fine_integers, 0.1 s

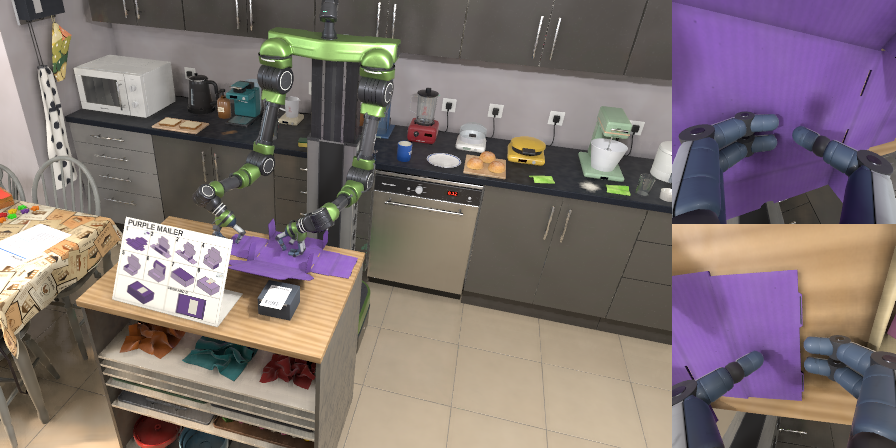R 515 -261 4, 0 17 -99, 0 -99 -17, 39, tips 0 -29 130, 12 27 130, -12 27 130. L 509 -13 9, 1 -35 -94, 1 -94 35, 14, tips 0 17 130, 12 -14 130, -12 -14 130. Base. Camera 2192 637 1249, -82 -22 -52, -28 96 4
51479,-26084,366,-29702,7,-27,3912,0,-2896,12974,1152,2734,13017,-1151,2718,13021,50865,-1287,911,27890,104,105,1361,0,1703,12950,1152,-1364,12980,-1151,-1371,12952,0,0,0

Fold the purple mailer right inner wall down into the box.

51539,-25079,232,-29675,9,19,4059,0,-2899,12968,1152,2851,13049,-1151,2906,13116,50663,-1490,-447,27580,32,-51,1918,0,1680,13007,1152,-2023,13420,-1152,-1933,13396,9,-7,1
